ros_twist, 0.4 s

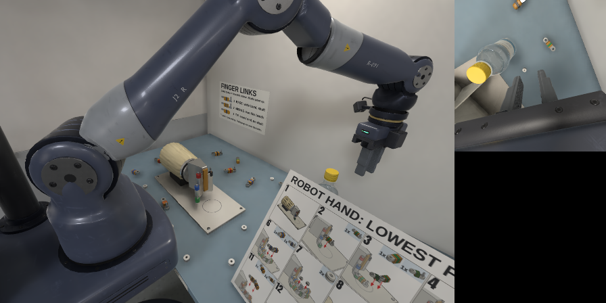R 594 -274 236, -1 0 -100, 96 -29 -1, 27. Base. Camera 37 -369 500, 60 66 -46, 75 -66 3

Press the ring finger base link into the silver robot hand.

twist: {linear: {x: 0.113, y: -0.022, z: -0.256}, angular: {x: 0.01, y: 0.01, z: 0.85}}
gripper: {position: 0.027}
cmd_vel: {linear: {x: 0.000, y: 0.000}, angular: {z: 0.000}}
